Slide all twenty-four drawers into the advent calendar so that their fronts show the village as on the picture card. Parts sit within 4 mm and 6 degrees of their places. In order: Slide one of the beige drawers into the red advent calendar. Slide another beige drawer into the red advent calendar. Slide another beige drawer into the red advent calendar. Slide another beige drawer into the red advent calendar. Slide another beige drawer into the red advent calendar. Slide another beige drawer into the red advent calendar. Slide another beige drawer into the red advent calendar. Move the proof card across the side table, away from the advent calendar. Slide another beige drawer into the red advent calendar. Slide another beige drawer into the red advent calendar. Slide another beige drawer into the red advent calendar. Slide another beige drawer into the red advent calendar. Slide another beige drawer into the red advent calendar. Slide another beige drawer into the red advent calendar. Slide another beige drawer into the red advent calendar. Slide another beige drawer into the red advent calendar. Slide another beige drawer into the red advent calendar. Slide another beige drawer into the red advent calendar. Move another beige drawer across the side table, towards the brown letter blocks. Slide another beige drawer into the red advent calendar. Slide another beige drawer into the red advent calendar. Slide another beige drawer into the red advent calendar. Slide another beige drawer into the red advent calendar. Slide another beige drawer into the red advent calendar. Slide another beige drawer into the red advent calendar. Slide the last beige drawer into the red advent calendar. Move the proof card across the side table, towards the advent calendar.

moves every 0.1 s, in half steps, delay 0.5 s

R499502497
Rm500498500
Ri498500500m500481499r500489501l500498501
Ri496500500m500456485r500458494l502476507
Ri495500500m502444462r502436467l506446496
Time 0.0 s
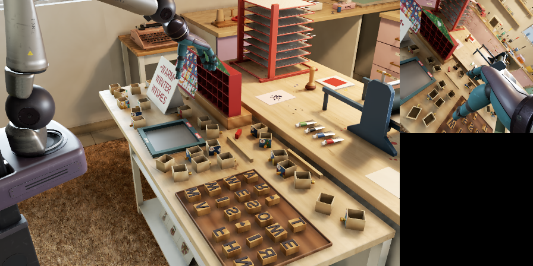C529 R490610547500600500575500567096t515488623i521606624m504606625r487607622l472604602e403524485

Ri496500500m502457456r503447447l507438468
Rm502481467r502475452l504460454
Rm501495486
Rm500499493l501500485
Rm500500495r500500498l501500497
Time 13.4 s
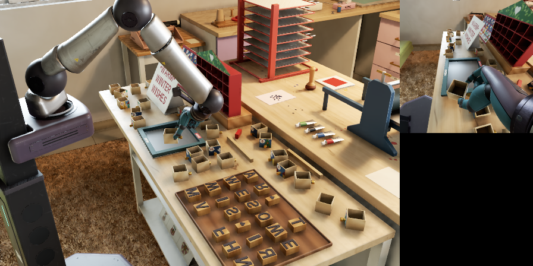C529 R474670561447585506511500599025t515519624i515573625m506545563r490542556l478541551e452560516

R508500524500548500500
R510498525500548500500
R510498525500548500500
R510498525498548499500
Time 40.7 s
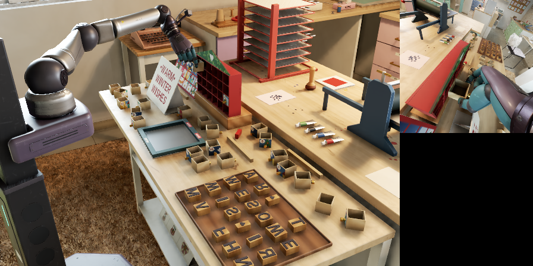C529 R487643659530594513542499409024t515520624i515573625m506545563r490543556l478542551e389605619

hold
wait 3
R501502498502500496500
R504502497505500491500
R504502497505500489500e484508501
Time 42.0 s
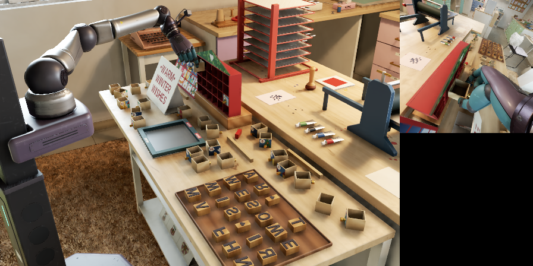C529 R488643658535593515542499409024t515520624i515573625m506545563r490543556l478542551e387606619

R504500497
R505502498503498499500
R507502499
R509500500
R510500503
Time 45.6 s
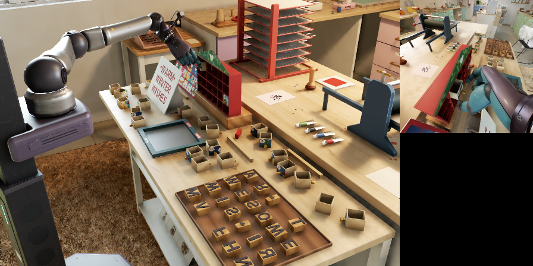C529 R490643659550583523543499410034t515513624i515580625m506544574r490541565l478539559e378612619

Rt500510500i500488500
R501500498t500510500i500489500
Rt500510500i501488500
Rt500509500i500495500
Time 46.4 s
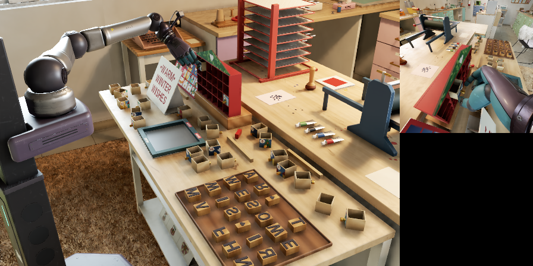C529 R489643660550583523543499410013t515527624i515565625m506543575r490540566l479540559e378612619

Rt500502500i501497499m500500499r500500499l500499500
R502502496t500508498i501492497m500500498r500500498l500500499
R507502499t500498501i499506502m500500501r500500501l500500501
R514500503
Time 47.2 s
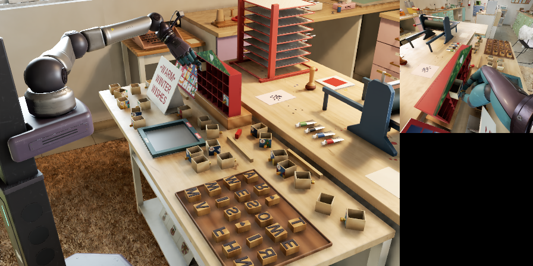C529 R490643660550583523543499410000t515537623i517553623m506544573r490540565l479539559e379612619

R517500506
R512502504
hold
R503502499
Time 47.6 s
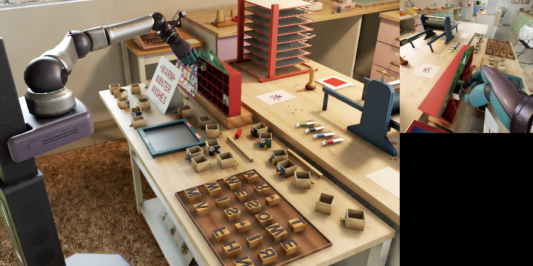C529 R493643661550583523543499410003t515534624i516560626m506544574r490540566l479539560e383612619

hold
hold
R491498491
R479494485t500496500i500504499
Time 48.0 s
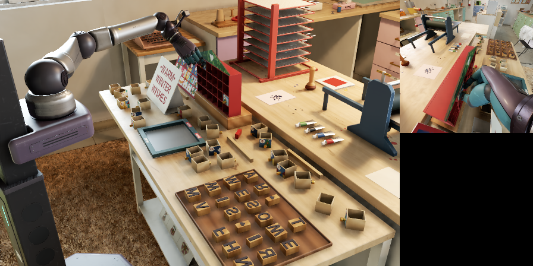C529 R495643662550583523543499410003t515534624i516560626m506544574r490540566l479539560e386612619

R463490481
R452490480503500499500t500495500i500506500
R439490478t500492500i499508500
R429494480e425496493
R416500489t500489500i500510500
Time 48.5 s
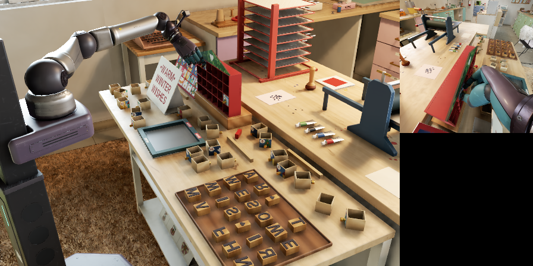C529 R495643662550583523543499410003t515534624i516560626m506544574r490540566l479539560e385612619

R407508498501500498500t500495500i500505500
R400518503t500490500i500510500
R394528505t500495500i500505500
R389534506501500498500t500492500i500508500e420520473
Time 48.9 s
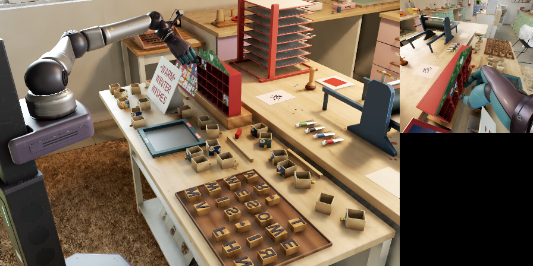C529 R487642659551583524543500410014t515527624i515567625m506544574r490540566l479539560e373611619

R388540508
R392550510t500495500i500505500
R396560510501498498500
R407564511t500498500
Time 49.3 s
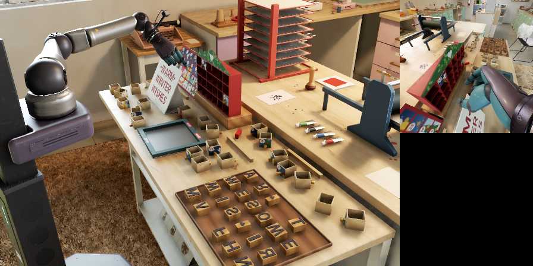C529 R471643659551582525543500410028t515517624i515576625m506544574r490540566l479539560e359614616

R416566511e455532473
R425566511
R428566508
R434562507502500501500
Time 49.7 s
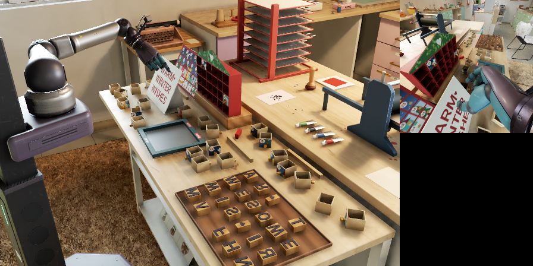C529 R452650661552582525543500410037t515511624i515583625m506544574r490540566l479539560e346619611

R440558503
R450556501
R462554499501500498500
R478550500e494520490
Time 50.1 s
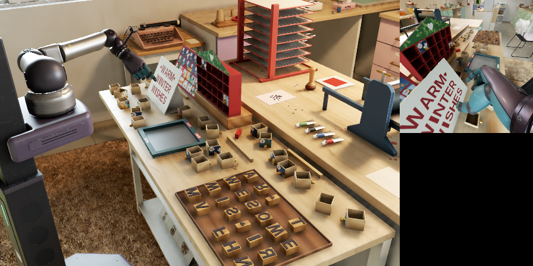C529 R438661664553581526544500410039t515510624i515584625m506544574r490540566l479539560e339626606

R488546501
R497540501
R501532498
R501522498e500490504
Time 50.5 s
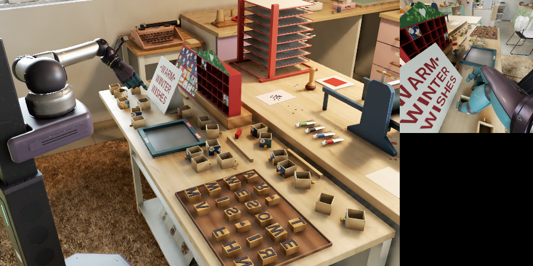C529 R428671665553581526544500410039t515510624i515584625m506544574r490540566l479539560e336630603

hold
hold
hold
hold
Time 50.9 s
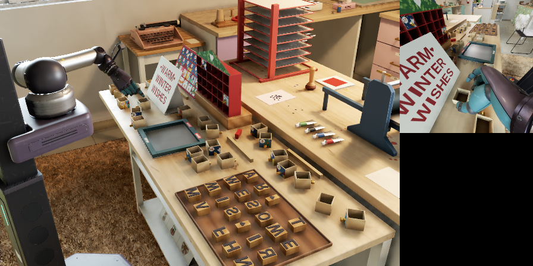C529 R426678665553580526544500410039t515510624i515584625m506544574r490540566l479539560e336634602

R498514495
R495530493499498502500e496492498
R493542492e497488501
R494544495
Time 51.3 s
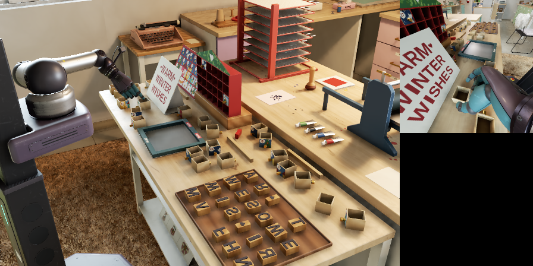C529 R426680665553580527544500410039t515510624i515584625m506544574r490540566l479539560e336633602

R496538495
R496530495e500490504
R496518498
hold
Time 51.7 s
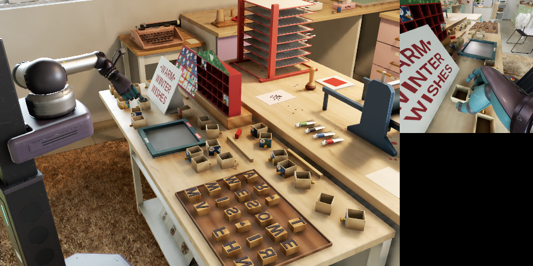C529 R426684665553581526545500411039t515510624i515584625m506544574r490540566l479539560e336633602

R499504497500500500500
hold
hold
Rt500506500i500494500
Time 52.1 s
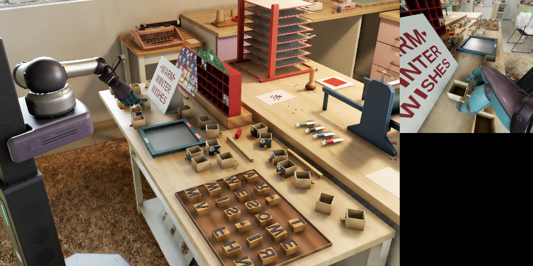C529 R425689664552581526545500411039t515510624i515584625m506544574r490540566l479539560e336633602

hold
Ri500494500
Rt500504500i500495500
Rt500503500i500495500
Rt500503500
Rt500504500i500496500
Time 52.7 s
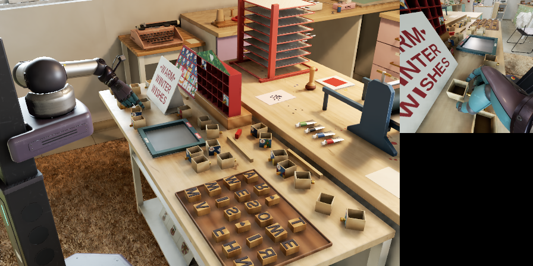C529 R425690664552581526545500411035t515512624i515581625m506544574r490540566l479539560e336633602

Rt500501500i500499500
Rt501508499i501493499m500500499r500500499l500500499
Rt501515497i501485497m500500497r500500497l500500497
Rt501520496i502481496
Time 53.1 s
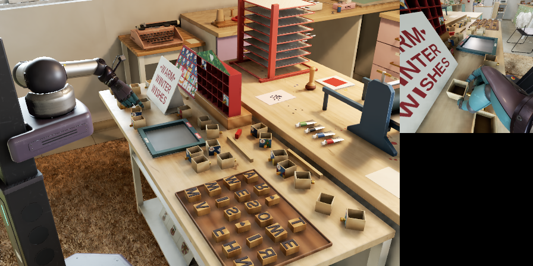C529 R425690664552581526545500411027t515517624i515575625m506544574r490540566l479539560e336633602

Rm500500497r500500497
Rt502520496i503480495m500500497r500500497l501501498
Rm500500497l501501498
Rm500500497r500500497l501501498
Rm500500497r500500497l500500498
hold
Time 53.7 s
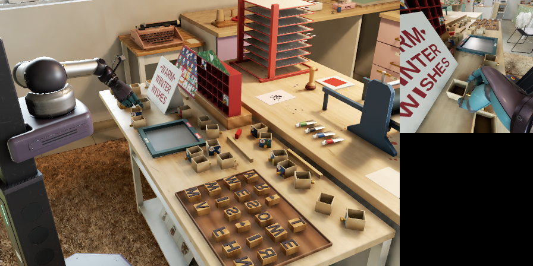C529 R425690664552581526545500411024t515519624i515573625m506544571r490540563l479539557e336633602

Rm500500497r500501497l500500498
R500498500
R500488500m500500497l500501498
R499474497
R501458494m500501498r499501499
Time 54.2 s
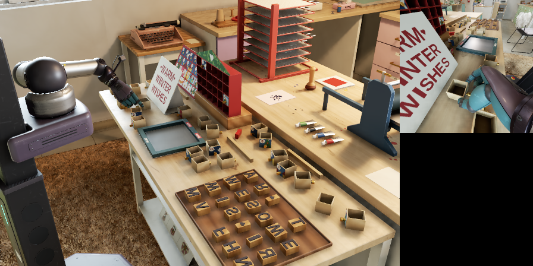C529 R425690664552581526545500411024t515519624i516573625m506544567r490540559l479540554e336633602

R505446491
R513438480
R522434466
R533438445501502498500
R546448427e471474485
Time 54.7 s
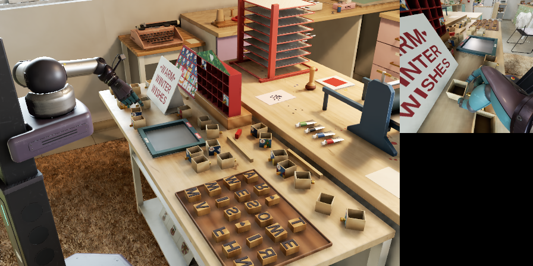C529 R425687664552581526545500411024t515519624i516573625m507544563r490541557l479541552e335631602

R560460414500502496500
R572472407
R582478409500502496500
R590484416e512484513
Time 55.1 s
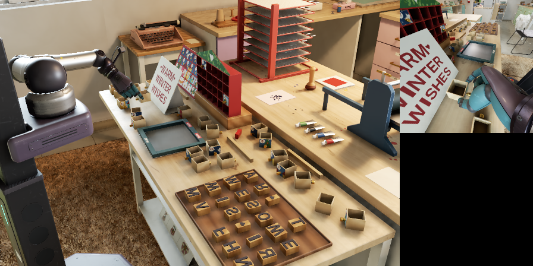C529 R427677661552581527545500411024t515519624i516573625m506545563r490542557l478541551e332625601

R597492424502502496500
R601500430
R604510436502504496500
R605518443e560502537
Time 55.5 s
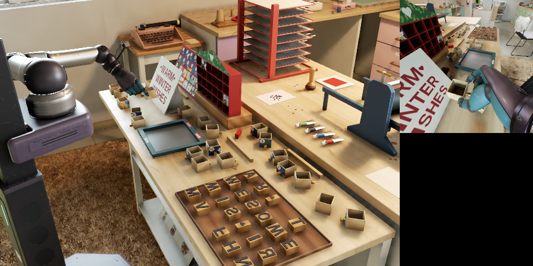C529 R437670647554580526544500410024t515519624i516573625m506545563r490542557l478541551e329623600

R606522451
R606524455
R603522465501500498500
R598520471
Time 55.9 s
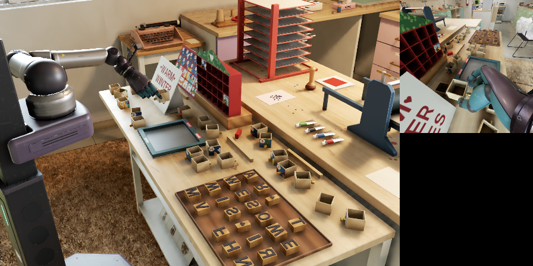C529 R454669634555579526543500410024t515519624i516573625m506545563r490542557l478541551e335622604

R592516477502502496500
R588514482
R580510489e571504520
R572508494
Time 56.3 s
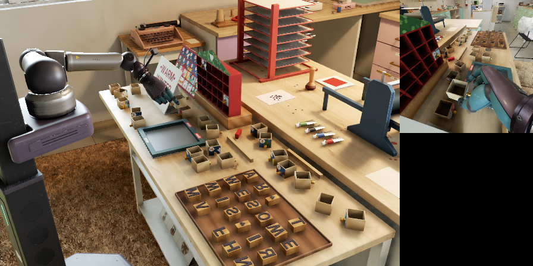C529 R472672626556579526542499409024t515519624i516573625m506545563r490542557l478541551e348624611

R560506501
R549506505
R541504507
R532502507
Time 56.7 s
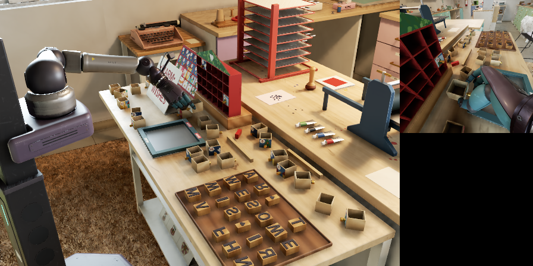C529 R487675623557578526541499409024t515519624i516573625m506545563r490542557l478541551e361625615

R521500506
hold
hold
hold
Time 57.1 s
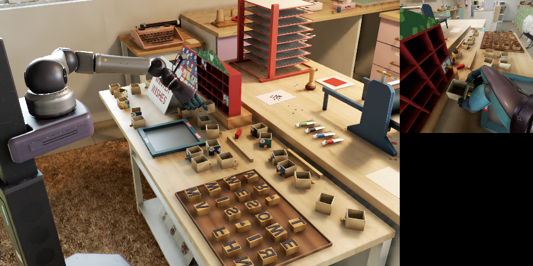C529 R498676623557578525541499409024t515519624i516573625m506545563r490542557l478541551e370626617

R505502498t503520495r500501499
R509502500501498503500
R512502499500498504500
R512502499499498506500
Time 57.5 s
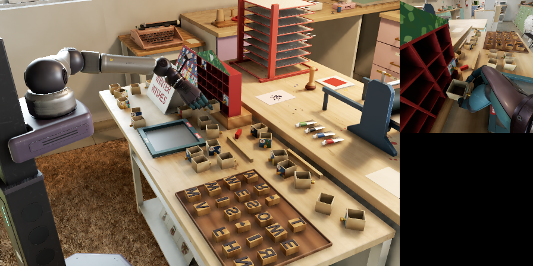C529 R501676624558578526541499409024t515519624i516573625m506545563r490542557l478541551e372626617

hold
hold
hold
hold
R501502498
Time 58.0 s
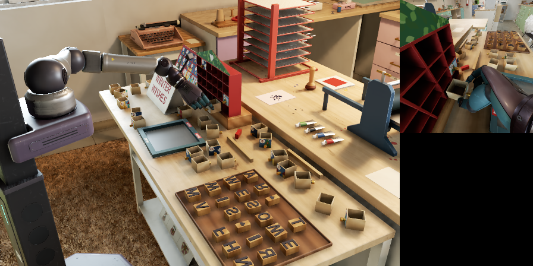C529 R502676624556579526542500409024t516520624i516573625m506545563r490543556l478541551e375625618

R501504498497498501500
hold
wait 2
R499502497498500499500
hold
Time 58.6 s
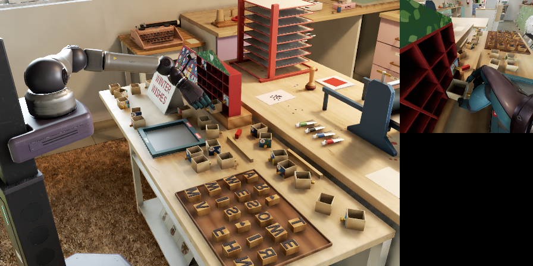C529 R503676625555580526543500410024t516520624i516573625m506545563r490543556l478541551e376624618

R501502498497498501500
R503500499
R506500501
R510500503500500500500
R515500505
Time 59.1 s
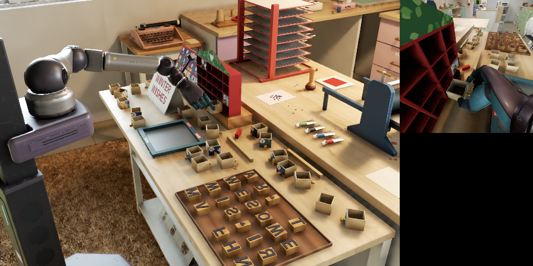C529 R503677624554580525543499410024t516520624i516573625m506545563r490543556l478541551e376625618

R520502506
R521500506
R523500507
R522500509
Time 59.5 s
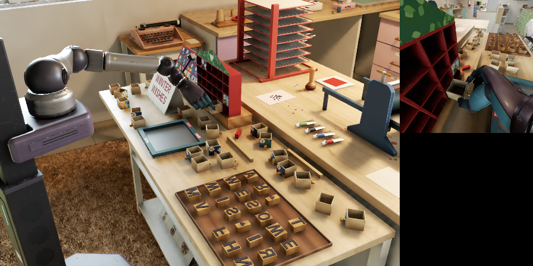C529 R504677625554581524544498410024t516520624i516573625m506545563r490543556l478541551e377625618

R521502508
R516502504t501520496
hold
hold
